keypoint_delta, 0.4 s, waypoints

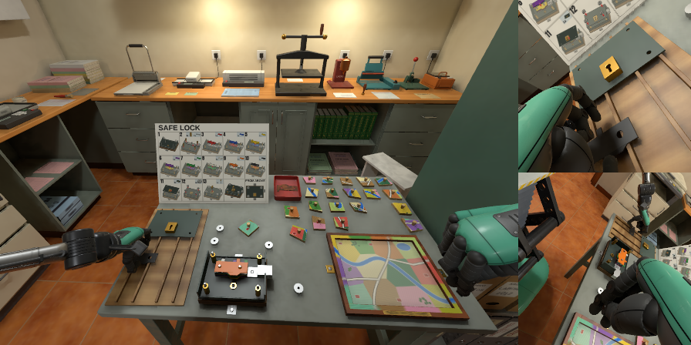R 289 315 155, 0 100 0, -100 0 9, 0, tips 15 59 118, 24 48 125, 5 40 120, -10 42 60, -21 41 54. L -338 568 360, 0 100 1, -1 1 -100, 28, tips 16 -17 107, 16 -77 108, 6 -44 74, -10 -40 66, -21 -40 59. Base. Head 6 34. Camera 1397, 0 60 80, 100 1 0

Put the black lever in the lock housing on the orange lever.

R500500500t501496502i498496498m501505503r500500500l500500500 L500523502499501500499501500t500500500i500500500m500500500r500500500l500500500 B500500500
